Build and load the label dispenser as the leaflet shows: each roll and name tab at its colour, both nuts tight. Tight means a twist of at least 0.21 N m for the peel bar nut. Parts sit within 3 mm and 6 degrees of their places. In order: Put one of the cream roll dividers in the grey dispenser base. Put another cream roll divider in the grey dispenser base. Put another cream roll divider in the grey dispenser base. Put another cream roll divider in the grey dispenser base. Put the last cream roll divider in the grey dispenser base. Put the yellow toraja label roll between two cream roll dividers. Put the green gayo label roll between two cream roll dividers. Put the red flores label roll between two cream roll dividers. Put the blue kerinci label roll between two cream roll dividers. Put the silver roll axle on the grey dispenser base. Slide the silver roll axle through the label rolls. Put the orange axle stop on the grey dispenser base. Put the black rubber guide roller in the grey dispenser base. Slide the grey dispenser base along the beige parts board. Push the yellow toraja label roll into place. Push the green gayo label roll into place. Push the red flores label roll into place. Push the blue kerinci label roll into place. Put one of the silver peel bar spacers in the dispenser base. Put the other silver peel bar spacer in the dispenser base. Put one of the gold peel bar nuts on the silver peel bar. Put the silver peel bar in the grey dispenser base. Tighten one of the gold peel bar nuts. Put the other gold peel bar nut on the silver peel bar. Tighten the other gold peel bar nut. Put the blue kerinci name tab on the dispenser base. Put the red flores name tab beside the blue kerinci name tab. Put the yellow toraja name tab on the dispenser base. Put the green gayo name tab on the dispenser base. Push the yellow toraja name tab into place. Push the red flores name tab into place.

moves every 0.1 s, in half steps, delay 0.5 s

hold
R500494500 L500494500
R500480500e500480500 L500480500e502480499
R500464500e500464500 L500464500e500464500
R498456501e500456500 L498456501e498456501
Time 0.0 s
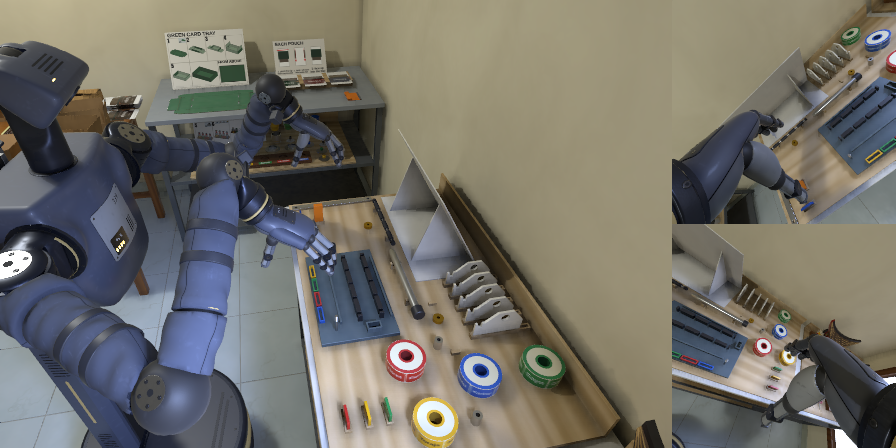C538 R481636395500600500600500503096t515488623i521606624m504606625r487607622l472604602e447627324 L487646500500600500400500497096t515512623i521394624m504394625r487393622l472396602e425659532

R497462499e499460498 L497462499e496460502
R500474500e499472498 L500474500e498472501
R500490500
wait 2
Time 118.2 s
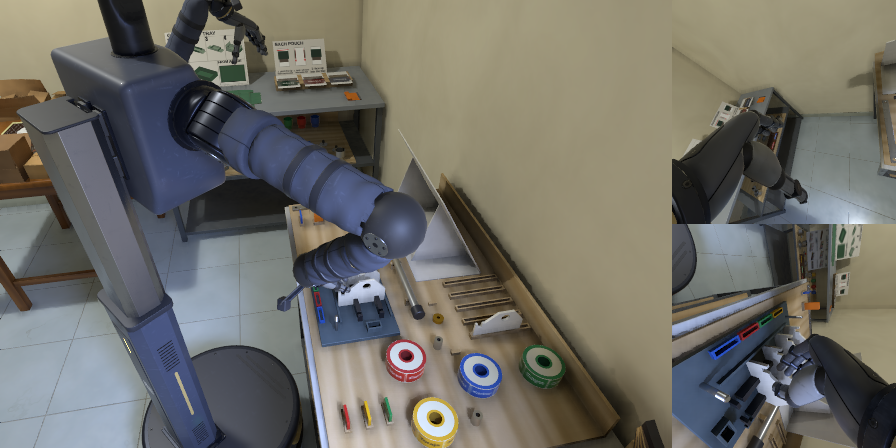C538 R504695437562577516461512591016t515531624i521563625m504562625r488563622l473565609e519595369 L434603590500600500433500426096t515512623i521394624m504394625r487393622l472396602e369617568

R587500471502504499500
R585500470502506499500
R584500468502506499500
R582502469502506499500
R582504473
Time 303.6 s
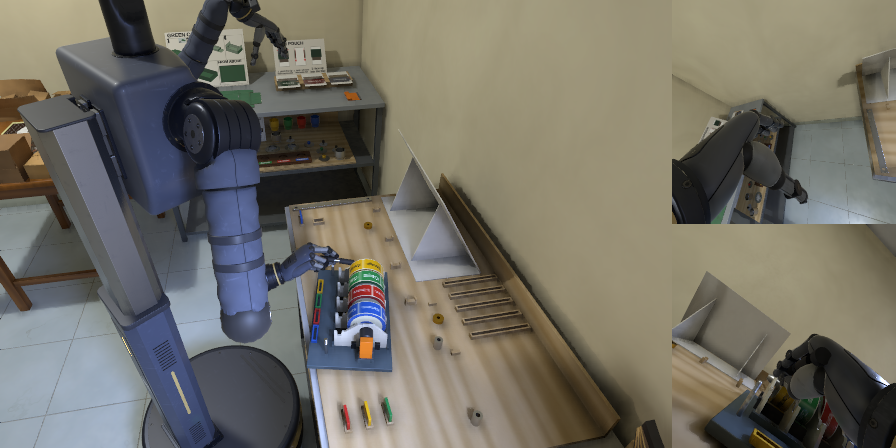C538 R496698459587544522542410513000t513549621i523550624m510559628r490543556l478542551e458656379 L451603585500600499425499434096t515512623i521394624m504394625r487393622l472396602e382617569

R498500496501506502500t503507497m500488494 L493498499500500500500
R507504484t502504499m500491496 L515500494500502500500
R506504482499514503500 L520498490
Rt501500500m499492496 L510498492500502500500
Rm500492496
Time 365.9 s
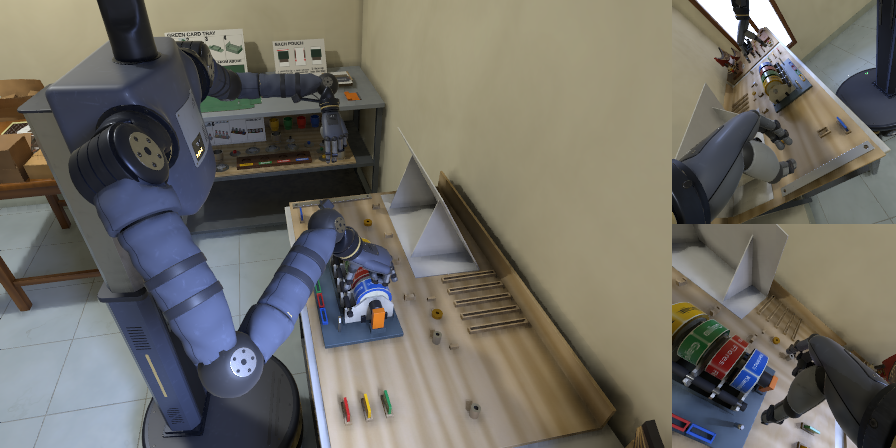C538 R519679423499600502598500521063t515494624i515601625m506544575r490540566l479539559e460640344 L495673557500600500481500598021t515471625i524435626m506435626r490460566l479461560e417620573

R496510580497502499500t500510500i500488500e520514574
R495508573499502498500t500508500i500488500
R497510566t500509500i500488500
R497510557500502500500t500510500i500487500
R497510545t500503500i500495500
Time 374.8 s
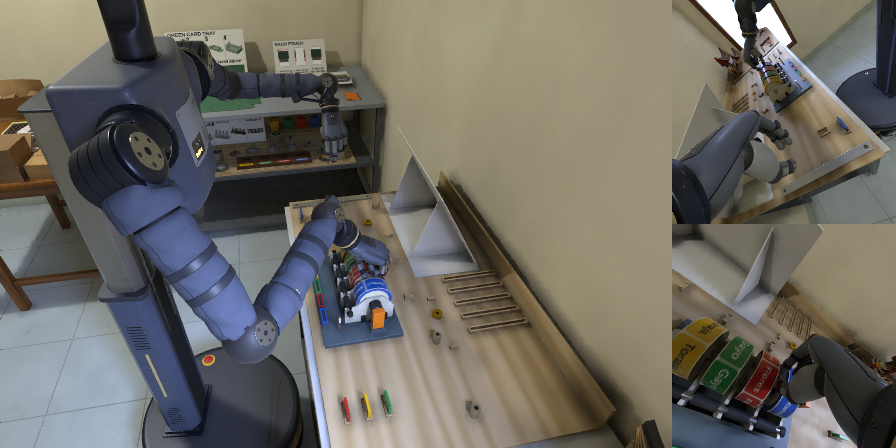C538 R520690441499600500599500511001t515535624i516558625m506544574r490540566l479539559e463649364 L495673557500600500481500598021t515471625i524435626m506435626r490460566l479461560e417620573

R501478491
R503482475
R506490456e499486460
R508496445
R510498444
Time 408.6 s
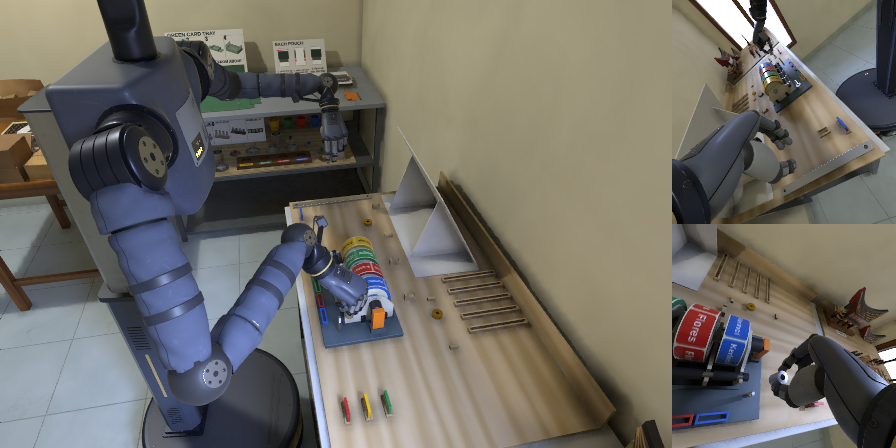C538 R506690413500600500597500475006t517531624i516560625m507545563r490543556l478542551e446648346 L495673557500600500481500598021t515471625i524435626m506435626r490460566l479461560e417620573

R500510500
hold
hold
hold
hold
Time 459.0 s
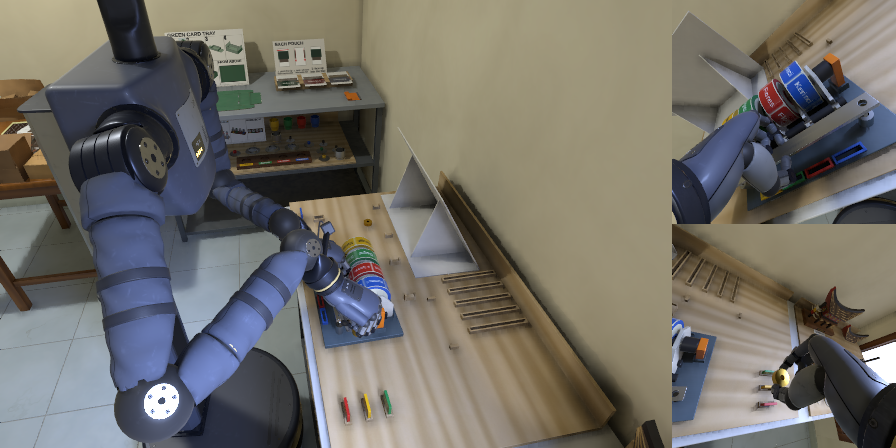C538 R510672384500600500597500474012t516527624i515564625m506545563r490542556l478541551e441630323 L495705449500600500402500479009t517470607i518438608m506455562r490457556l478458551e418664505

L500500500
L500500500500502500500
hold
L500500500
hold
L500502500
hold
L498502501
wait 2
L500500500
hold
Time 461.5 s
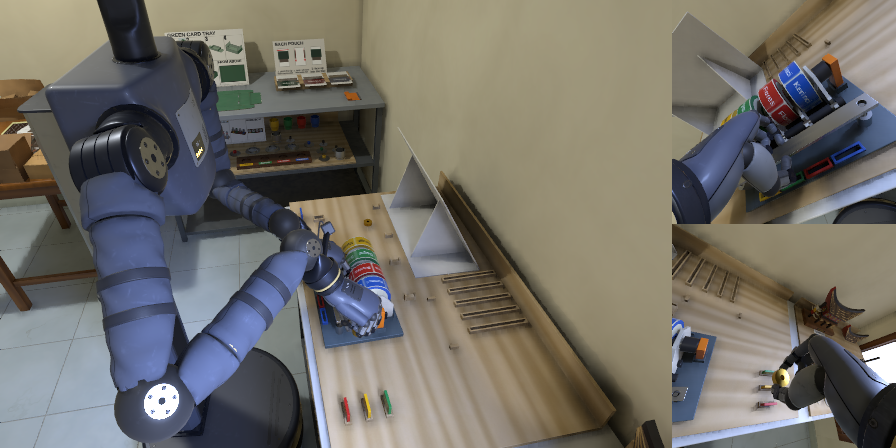C538 R510672384500600500597500474012t516527624i515564625m506545563r490542556l478541551e441630323 L495705449500600499402500480009t517470607i518438608m506455562r490457556l478458551e417664505

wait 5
L502500499498500501500
hold
hold
hold
Rt500512497i501489497 L500502500497500499500
L501502502
hold
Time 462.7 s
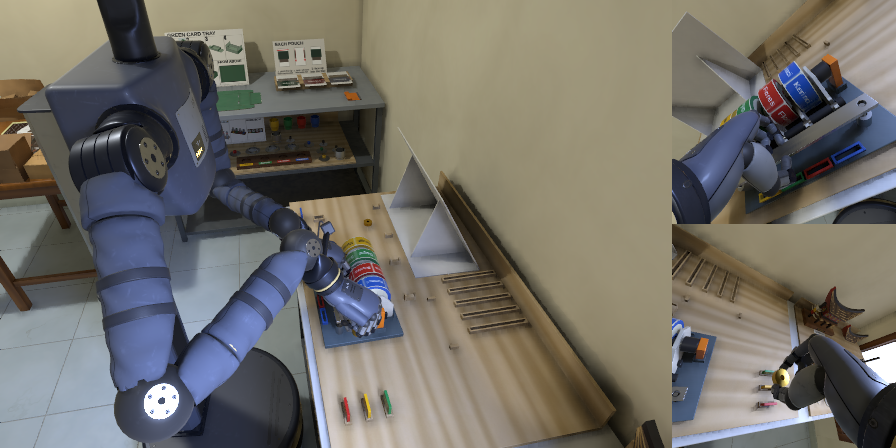C538 R510671384500600500597500474012t516527624i515564625m506545563r490542556l478541551e441630323 L496705449500600498402500481009t517470607i518438608m506455562r490457556l478458551e417664506

hold
hold
hold
hold
hold
hold
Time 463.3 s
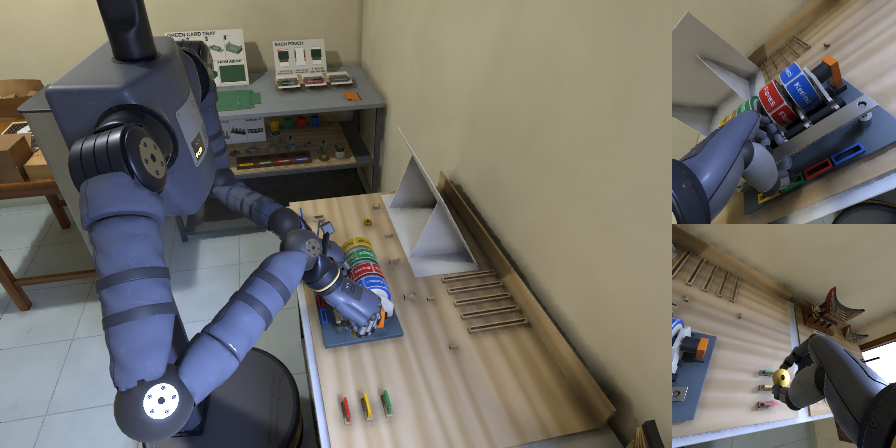C538 R510671384500600500597500474012t514528624i515564625m506545563r490542556l478541551e441630323 L496705449501600497402500481009t518470607i518438608m506455562r490457556l478458551e417664507

hold
hold
hold
L501502502
hold
Rt503512497i502489497
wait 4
Lt499494497
hold
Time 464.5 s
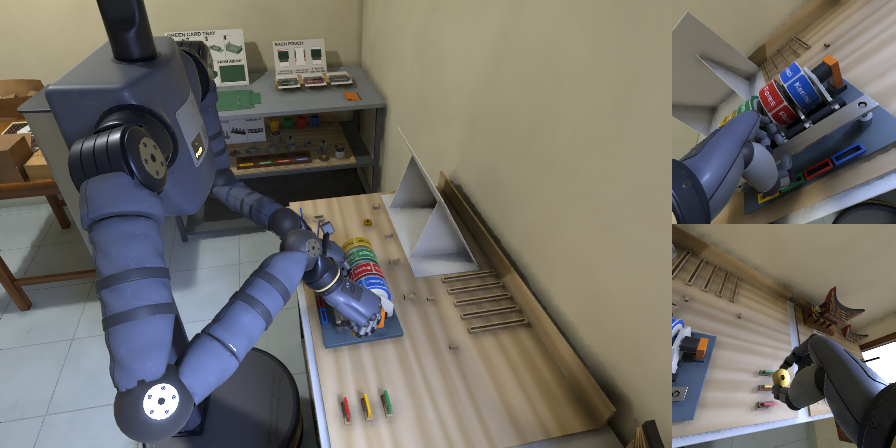C538 R510671384500600500597500474012t515528624i515564625m506545563r490542556l478541551e441630323 L496705449501600497402500481009t518470607i518438608m506455562r490457556l478458551e417664507

hold
hold
hold
hold
hold
L498500501498500501500
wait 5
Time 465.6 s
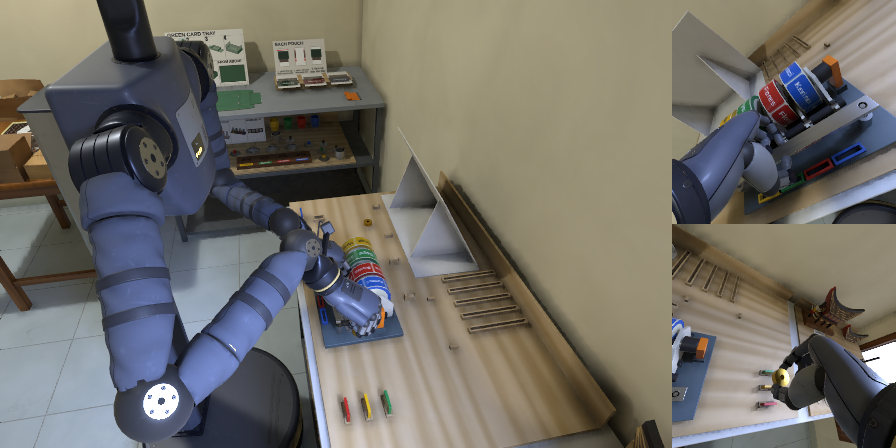C538 R510671384500600500597500474012t516528624i516564625m506545563r490542556l478541551e441630323 L496705449501600497402500481009t517470607i518438608m506455562r490457556l478458551e417664507

L498502501
L498502501498500501500
hold
hold
hold
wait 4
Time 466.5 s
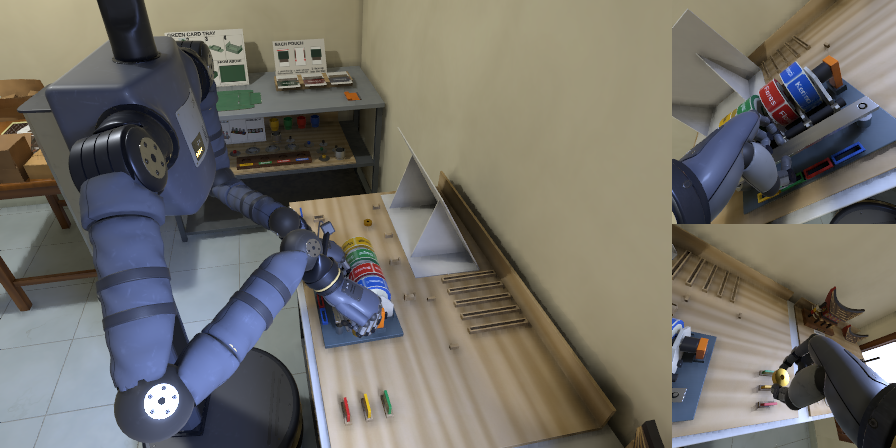C538 R510672384500600500597500474012t516528624i516564625m506545563r490542556l478541551e441630323 L495705449500600495402499481009t517470607i518438608m506455562r490457556l478458551e417664507

hold
hold
L498502501499498498500
hold
L499502503498500501500
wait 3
L500504500500498500500
hold
hold
L499504503
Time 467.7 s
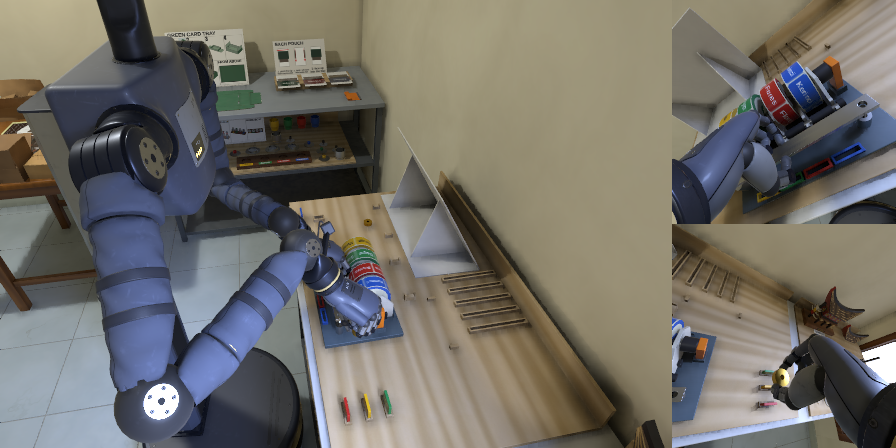C538 R510671384500600500597500474012t516528624i516564625m506545563r490542556l478541551e441630323 L495705449501600494402500480009t517470607i518438608m506455562r490457556l478458551e416664508

hold
hold
hold
hold
hold
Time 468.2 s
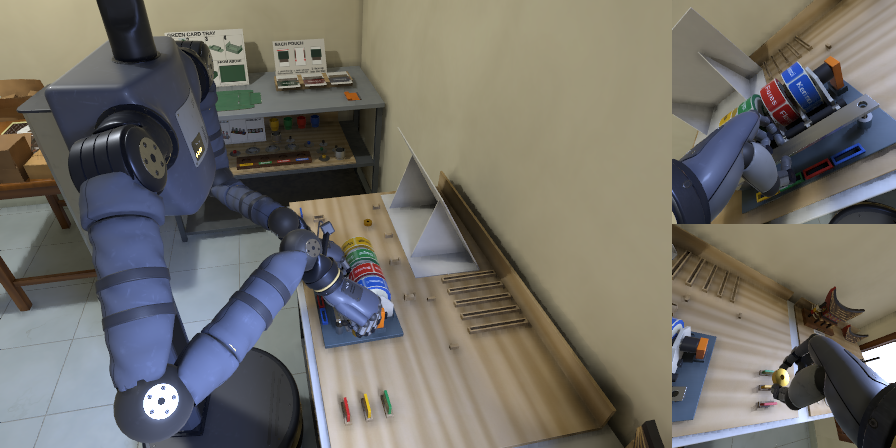C538 R510671384500600500597500474012t516528624i516564625m506545563r490542556l478541551e441630323 L495705449501600494402500480009t517470607i518438608m506455562r490457556l478458551e416664507

L500504500501500502500
hold
L500502500503500501500
L499502503
L498502501503500501500
hold
L498502501503500501500
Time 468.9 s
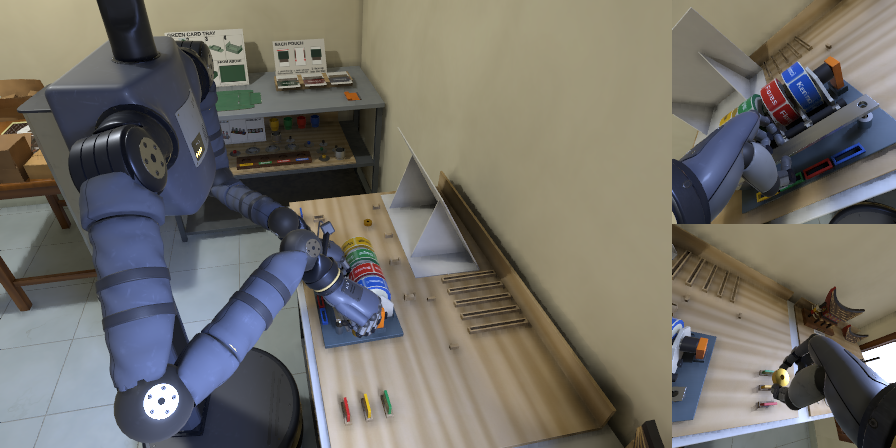C538 R510671384500600500597500474012t516528624i516564625m506545563r490542556l478541551e441630323 L495705449501600494402500480009t517470607i518438608m506455562r490457556l478458551e416664507

hold
hold
L500502500501500502500
hold
Lt500494496i501507497
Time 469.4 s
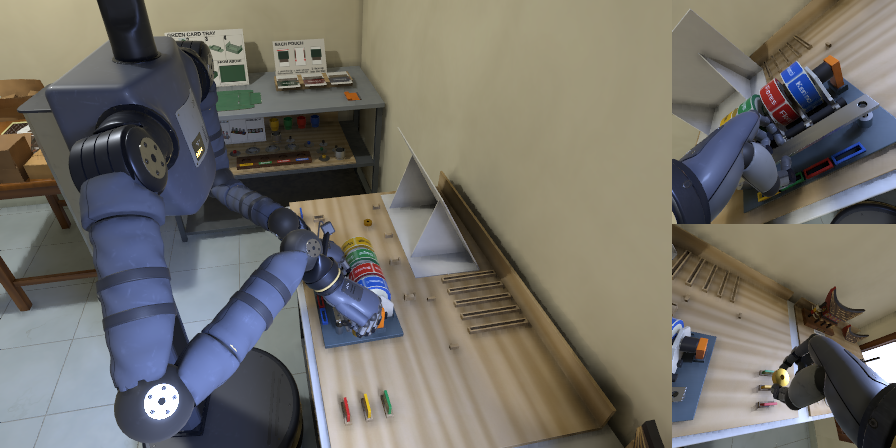C538 R510672384500600500597500474012t516528624i516564625m506545563r490542556l478541551e441630323 L495705449501600496402500480009t517470607i518438608m506455562r490457556l478458551e416664507

hold
hold
L498504501
L501504502
hold
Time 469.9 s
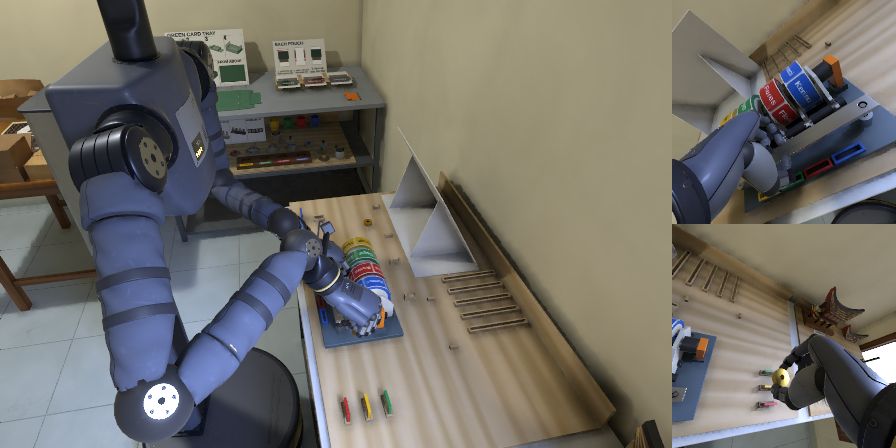C538 R510671384500600500597500474012t516528624i516564625m506545563r490542556l478541551e441630323 L495705449501600497402500480009t517470607i518438608m506455562r490457556l478458551e417664506

hold
L502504504
hold
hold
hold
L500500500500500500500
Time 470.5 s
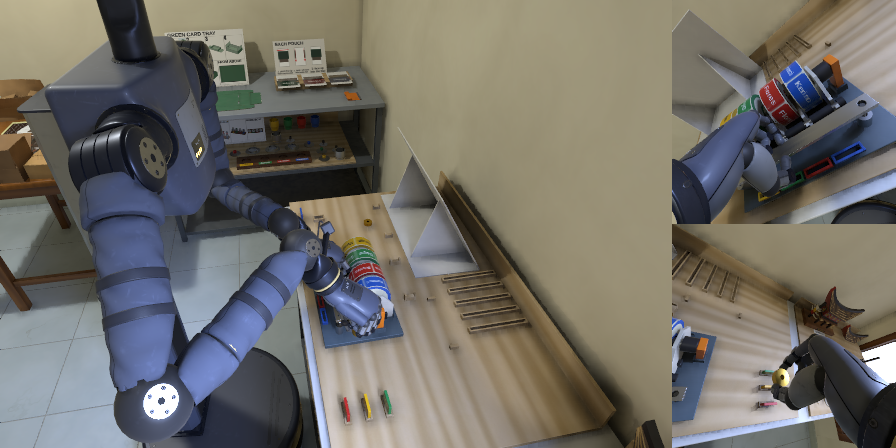C538 R510671384500600500597500474012t516528624i516564625m506545563r490542556l478541551e441630323 L495705449501600497402500480009t517470607i518437608m506455562r490457556l478458551e417664506

hold
hold
L501500502
L500500500
hold
hold
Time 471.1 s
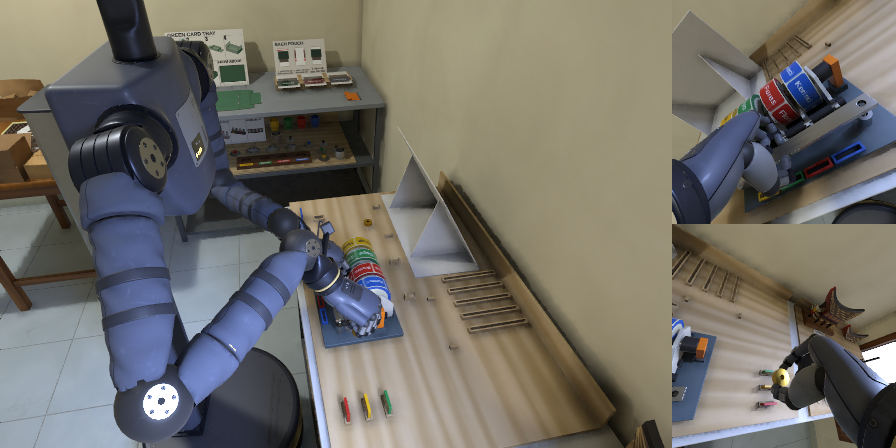C538 R510672384500600500597500474012t516528624i516564625m506545563r490542556l478541551e441630323 L495705449501600497402500480009t517470606i518437608m506455562r490457556l478458551e416664506

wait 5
Lt500496498i501506498
Lt500498499i500502499
Lt500501500i500499500
Lt500502500i500498500
Lt500504501i500497500
Lt500504500i500496500
Li499496500
hold
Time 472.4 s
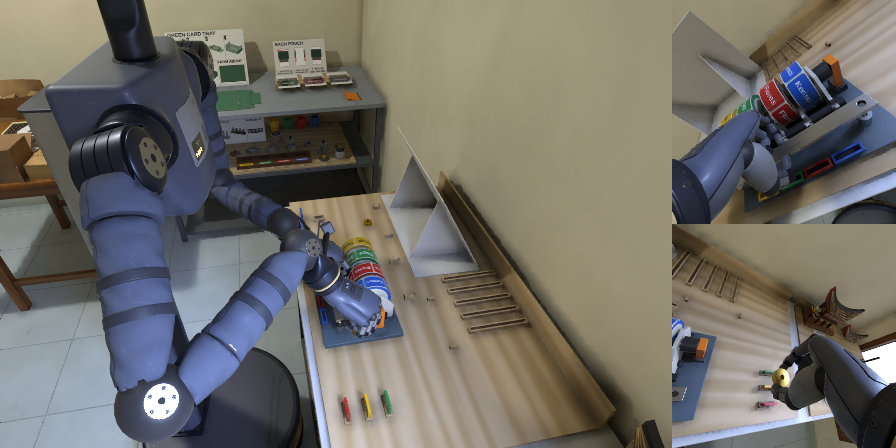C538 R510671384500600500597500474012t516528624i516564625m506545563r490542556l478541551e441630323 L495705449501600497402500480009t517470607i518437608m506455562r490457556l478458551e416664506

hold
hold
hold
hold
hold
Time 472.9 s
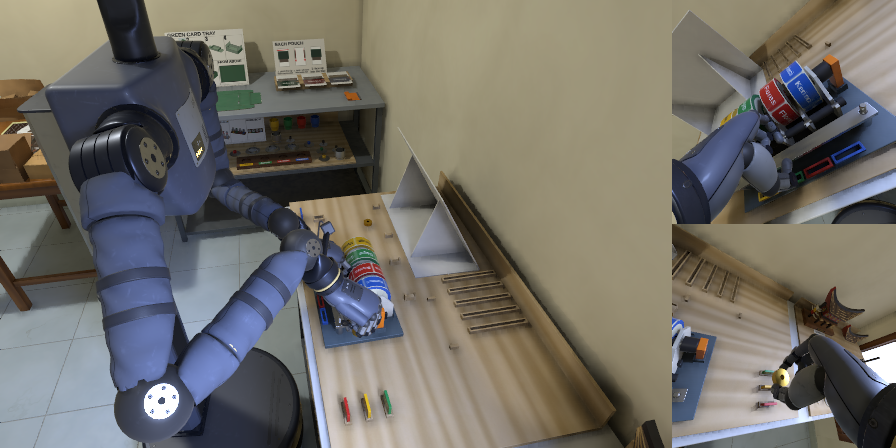C538 R510671384500600500597500474012t516528624i516564625m506545563r490543556l479541551e441630323 L495705449501600497402500480016t517475607i517432607m506455562r490457556l478458551e416664506

hold
hold
Li500500501
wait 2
L498498501
L498496501501500502500
L496488500m500501502r500501501l500501501
L495478498503500501500i500500499m500501506r500502504
L491470499504500500500r500501503l500502505
L493464503m500500506r500501507
L490458508m500500506
L486454514501498502500l501501503
L486460529501496502500m500500503r500500502l501501503
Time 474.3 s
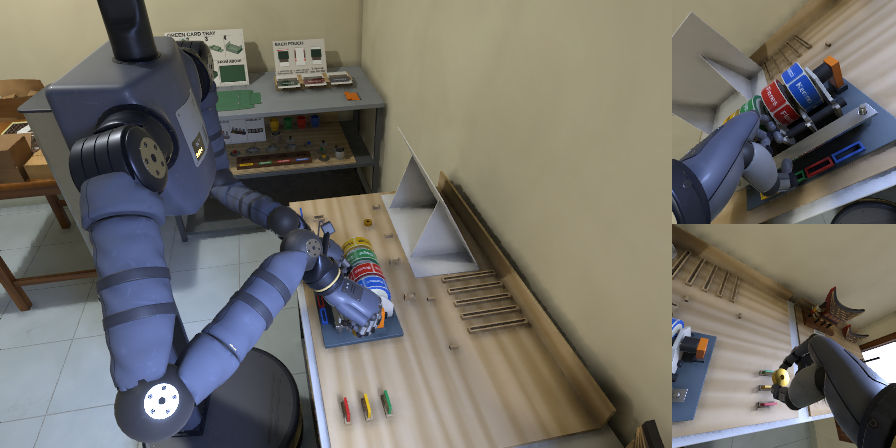C538 R510672384500600500597500474012t516528624i516564625m506545563r490543556l479541551e441630323 L495703449500600498402500480016t517475606i517432608m506456563r490458557l478459551e416664506

L488468546500494500500r500500502
L492476566500492500500m500500501e487494547
L493482583500492500500l500499501
L493484589501492502500
L494484591501492502500
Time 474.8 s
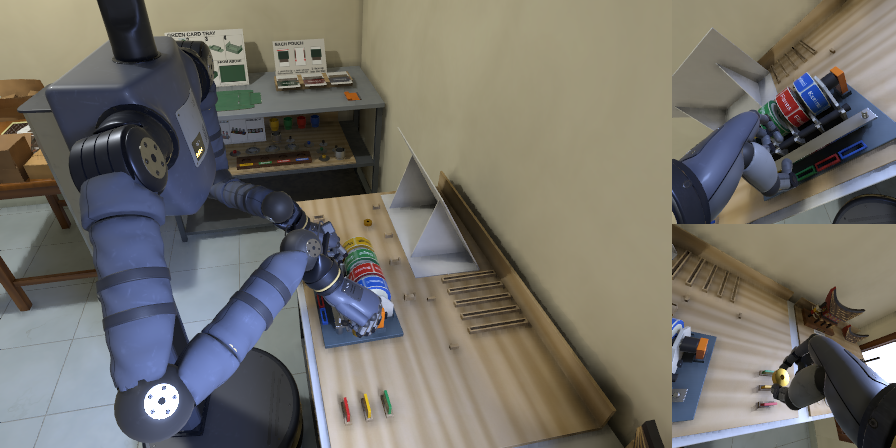C538 R510672384500600500597500474012t516528624i516564625m506545563r490543556l479541551e441630323 L492692451500600499402499479016t517475606i517432607m506456573r490459564l479461557e416664505

L498486590502492499500
R499500503 L507490586502492499500e487480564
R496506512500502500500 L523500582500494500500
R492514529500506500500 L538506577500494500500
R488524550500512500500 L545512579
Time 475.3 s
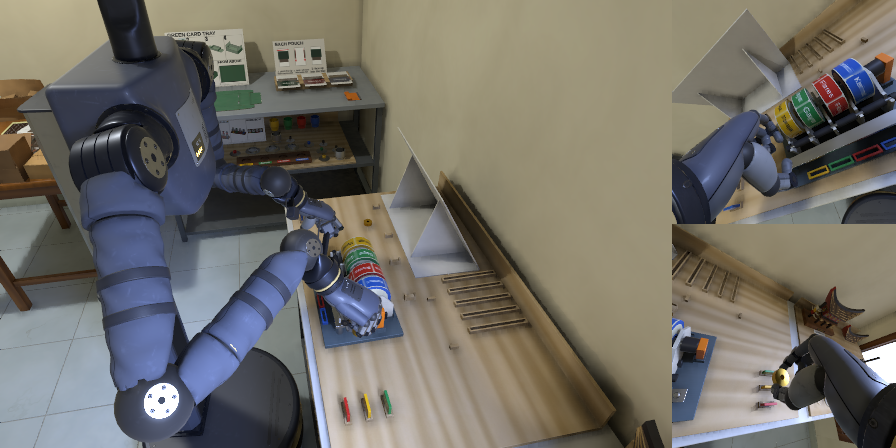C538 R510671384500600500597500474012t516528624i516564625m506545563r490543556l479541551e441630323 L490687471499600499404499472016t517475606i517432607m506456574r490459566l479461559e411662517

R484534567500514500500 L548516580500496500500
R482542572500516500500 L545518579500494500500
R479544571500516500500 L542518576500494500500
R480542567500514500500 L546524570
R481540560500512500500e505538560 L550530564501496497500e525488524
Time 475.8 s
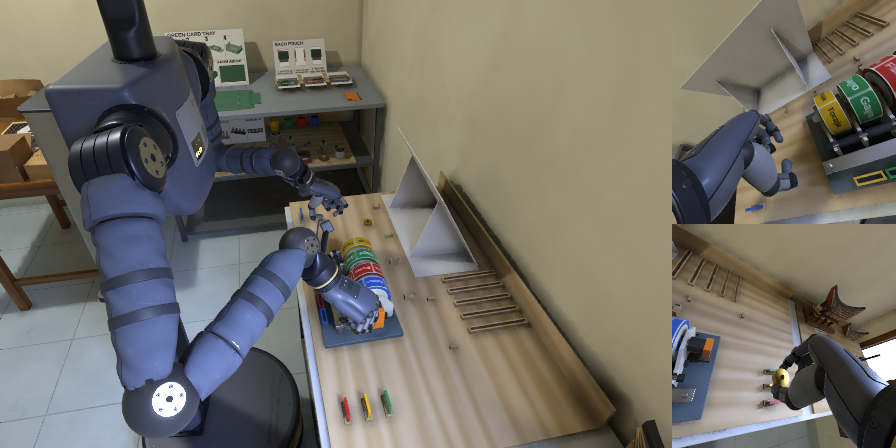C538 R509674388500600500596500471012t516528624i516564625m506545563r490543556l479541551e442633326 L495686493499600500406499466016t517475606i517432607m506456574r490459566l479461559e408657532

R487540547500510500500 L554538553
R491538536500506500500 L559546545
R492536529500504500500 L562550540500500500500
R492534523 L557550535
R494526518500502500500 L543538526
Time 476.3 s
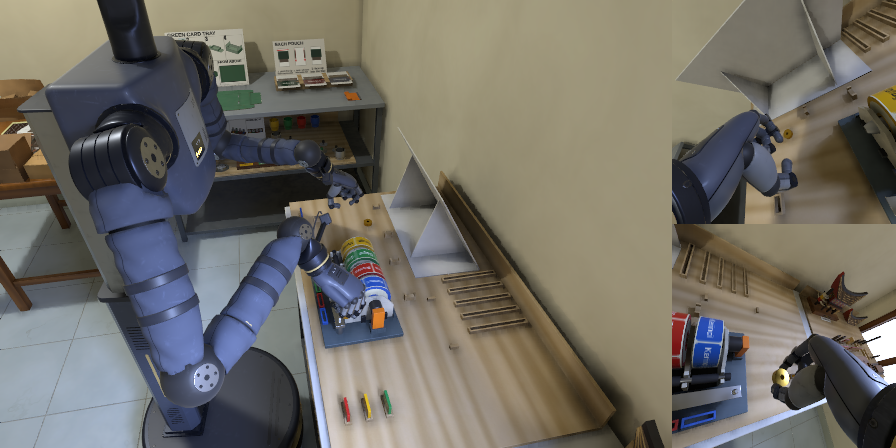C538 R504685407500600500591500458012t516528624i516564625m506545563r490543556l479541551e444648345 L507692514499600499407499463016t517475606i517432607m506456574r490459566l479461559e412653541

R495518513502502499500 L529524518
R497508508 L515512509
hold
hold
hold
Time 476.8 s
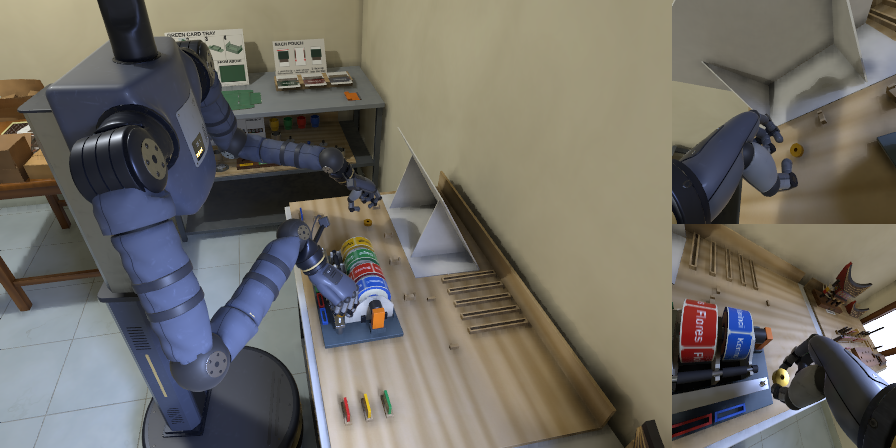C538 R502695416500600500589500454012t516528624i516564625m506545563r490543556l479541551e443654355 L523704525499600499408499462016t517475606i517432607m506456574r490459566l479461559e422652542

hold
R501504502
R501508502
R501510502
R499508503
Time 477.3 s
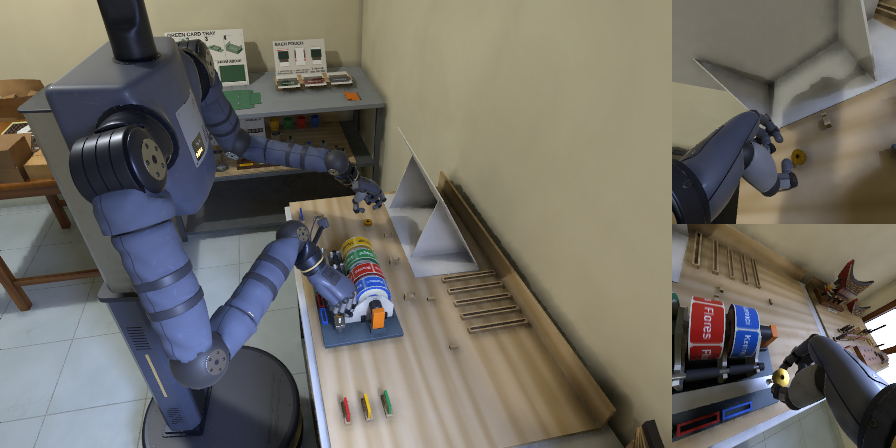C538 R501696417500600501589500454012t516528624i516564625m506545563r490543556l479541551e442655356 L525706527500600500408499462016t517475606i517432607m506456574r490459566l479461559e425652541

R499506503
R500504500
hold
hold
hold
hold
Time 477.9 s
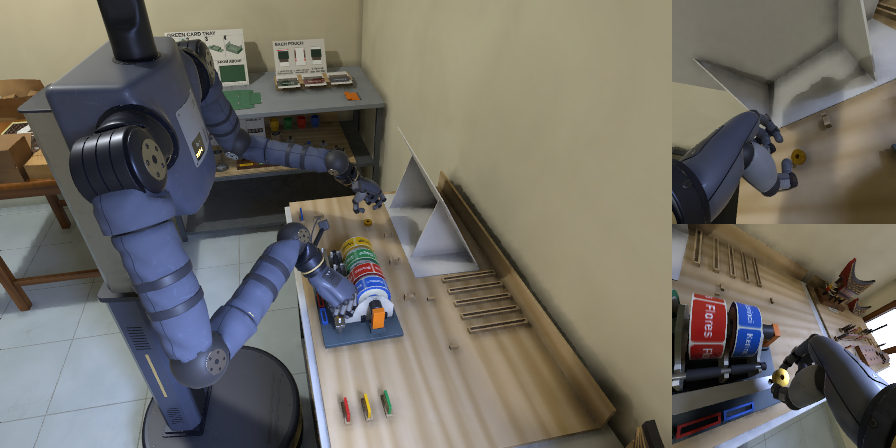C538 R501698417500600500589500454012t516528624i516564625m506545563r490543556l479541551e442655357 L525706527500600500408499462016t517475606i517432607m506456574r490459566l479461559e425652541

hold
R500500500
R498502501
R498504501
R499504503
hold
R500502500
R500504500
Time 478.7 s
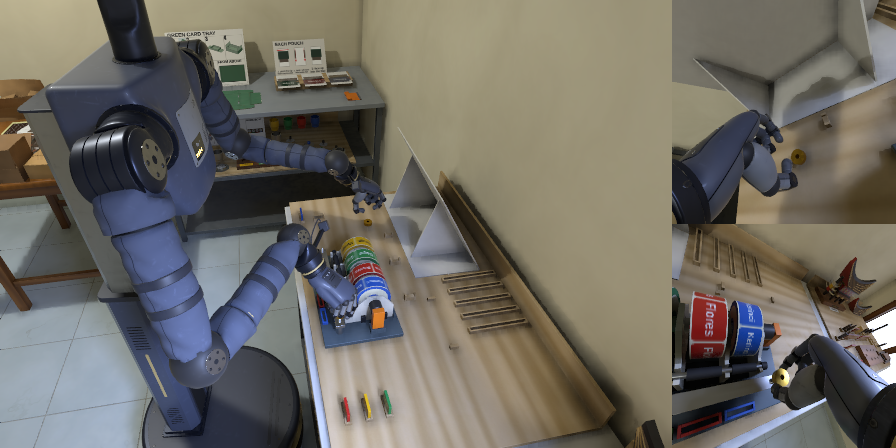C538 R501699417500600500589500454012t516528624i516564625m506545563r490543556l479541551e442655357 L525707527500600500408499462016t517475606i517432607m506456574r490459566l479461559e425652541

hold
R498502501
R498502501
hold
hold
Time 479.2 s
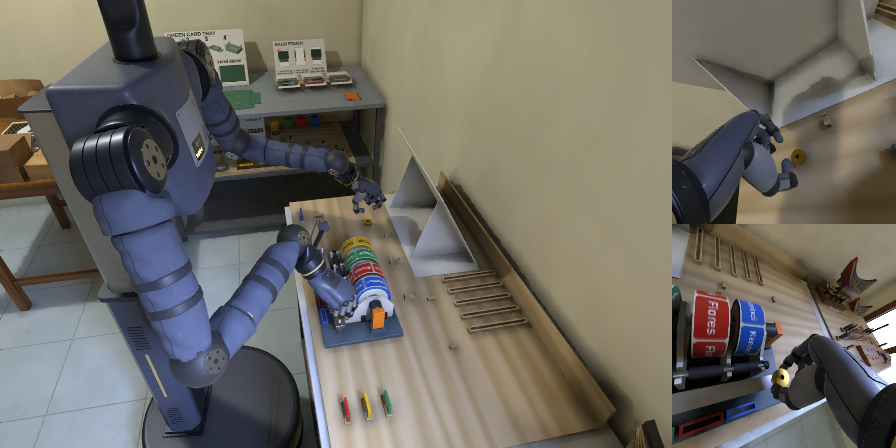C538 R501700418500600501589500454012t516528624i516564625m506545563r490543556l479541551e441656357 L525707527500600500408499462016t517475606i517432607m506456574r490459566l479461559e425652541

hold
hold
hold
R500502500
hold
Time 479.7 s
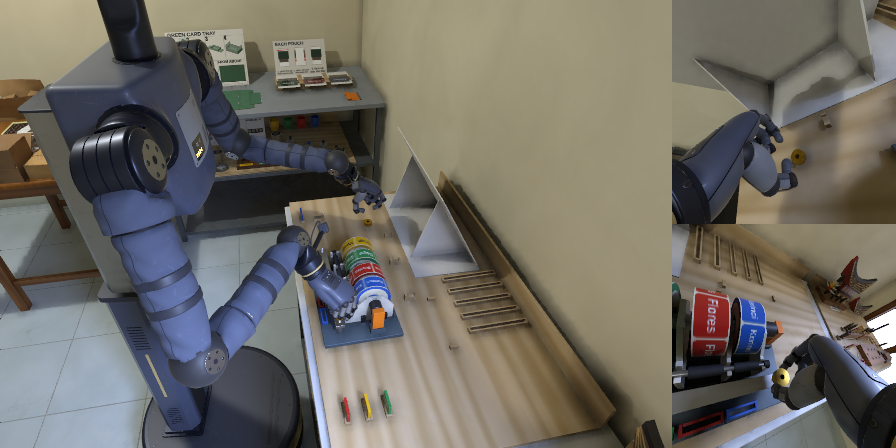C538 R501700418500600500589500453012t516528624i515564625m506545563r490543556l479541551e441656357 L525707527500600500408499462016t517475606i517432607m506456574r490459566l479461559e425652541

hold
R500500500
R500502500
hold
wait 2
R501502502
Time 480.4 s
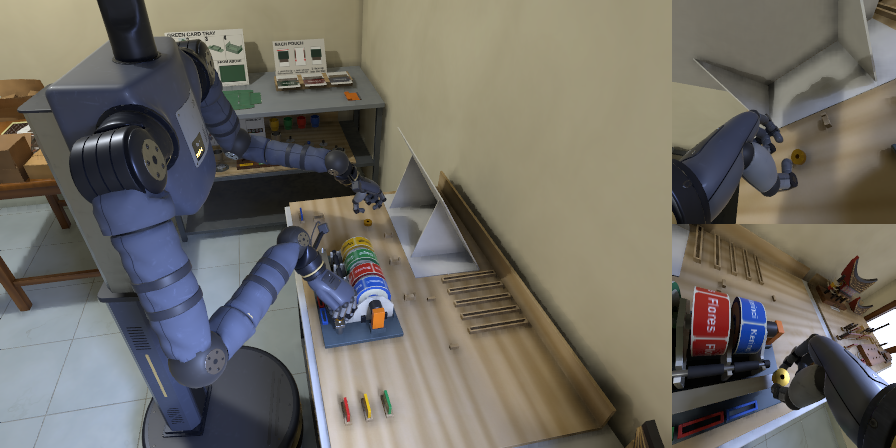C538 R501701418500600500589500454011t516528624i515564625m506545563r490543556l479541551e441656357 L525707527500600500408499462016t517475606i517432607m506456574r490459566l479461559e425652541

hold
hold
R500500500
hold
hold
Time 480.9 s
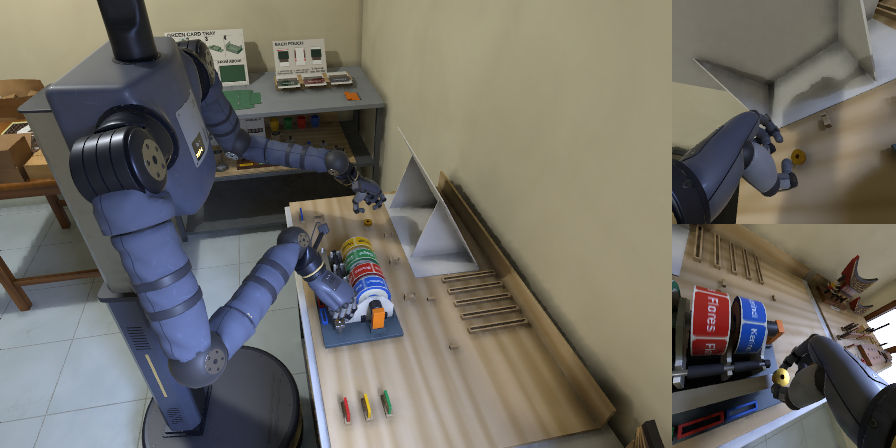C538 R501701418500600500589500454011t516528624i515564625m506545563r490543556l479541551e441656357 L525706527500600500408499462016t517475606i517432607m506456574r490459566l479461559e425652541

hold
R498502501
hold
R500502500
R500502500
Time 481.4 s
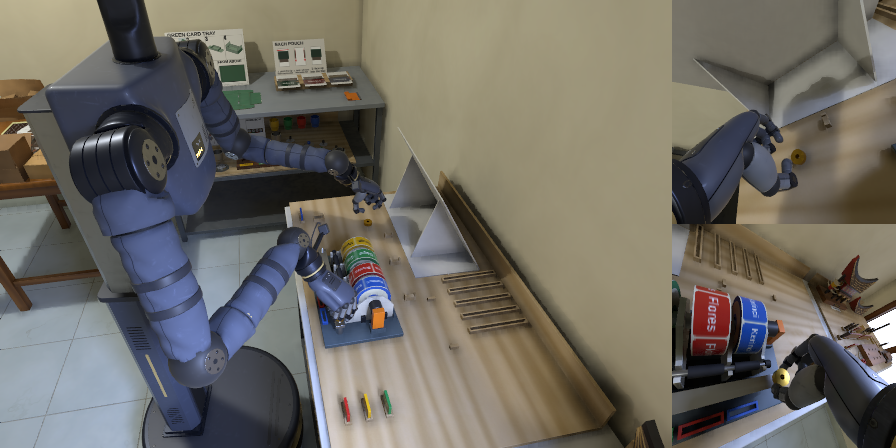C538 R501701418500600501589500454011t515528624i515564625m506545563r490543556l479541551e441656357 L525706527500600500408499462016t517475606i517432607m506456574r490459566l479461559e425652541

R500502500
R500502500
R500502500
hold
R500502500
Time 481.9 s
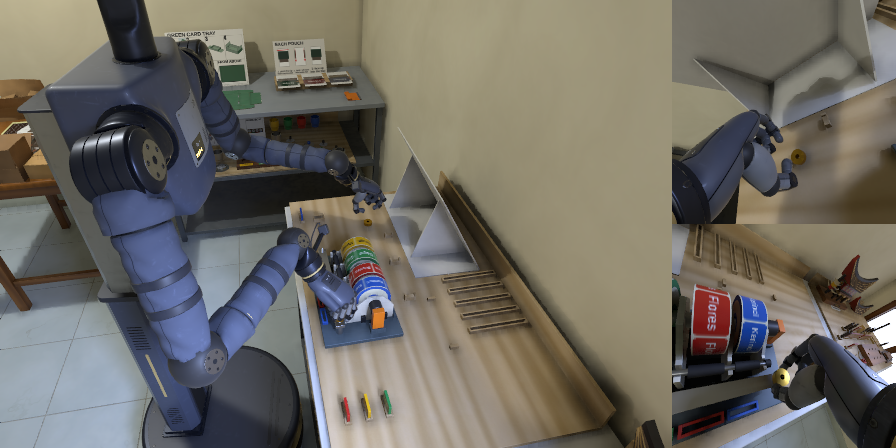C538 R501702418500600501589500454011t515528624i515564625m506545563r490543556l479541551e441656357 L525706527500600500408499462016t517475606i517432607m506456574r490459566l479461559e425652541

hold
R500502500
hold
R498502501
hold
